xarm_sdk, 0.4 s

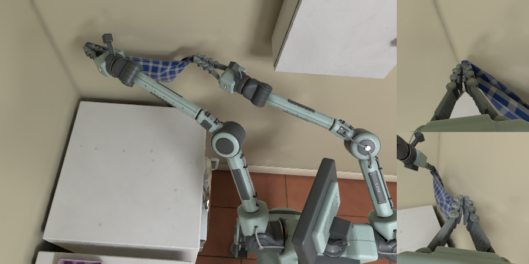R 593 444 1234, 56 82 -7, 83 -56 0, 2. L 598 814 1241, 61 72 -33, 75 -66 -4, 2. Camera -124 434 2070, 47 0 -88, 6 -100 3
right.set_servo_cartesian([593.2, 444.1, 1234.4, 176.2, -86.1, 59.4])
right.set_gripper_position(14)
left.set_servo_cartesian([597.5, 813.9, 1241.2, -172.3, -70.5, 41.4])
left.set_gripper_position(12)

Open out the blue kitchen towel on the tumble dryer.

right.set_servo_cartesian([602.4, 443.0, 1236.4, 177.8, -87.6, 57.1])
right.set_gripper_position(9)
left.set_servo_cartesian([605.3, 813.9, 1243.7, -173.7, -71.9, 42.8])
left.set_gripper_position(0)
